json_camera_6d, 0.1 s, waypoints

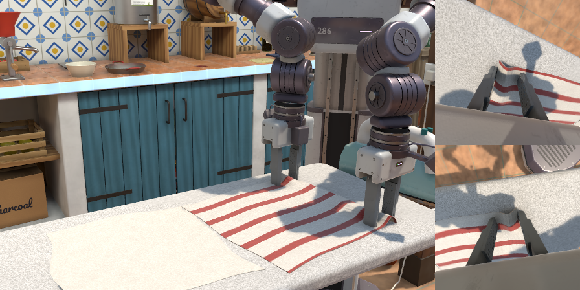R 143 78 1039, -2 96 28, 79 -15 59, 42. L 286 135 860, -2 96 28, -79 16 -59, 42. Camera 1269, 0 -95 -30
{"right": {"position": [0.143, 0.078, 1.039], "rotation": [-0.607, -0.238, 0.758, 0.794, -0.154, 0.588], "gripper": 0.042}, "left": {"position": [0.286, 0.135, 0.860], "rotation": [0.609, 0.238, -0.757, -0.793, 0.155, -0.589], "gripper": 0.042}}

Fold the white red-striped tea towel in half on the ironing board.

{"right": {"position": [0.145, 0.083, 1.043], "rotation": [-0.608, -0.241, 0.757, 0.794, -0.151, 0.590], "gripper": 0.022}, "left": {"position": [0.289, 0.141, 0.865], "rotation": [0.608, 0.241, -0.757, -0.794, 0.147, -0.590], "gripper": 0.022}}
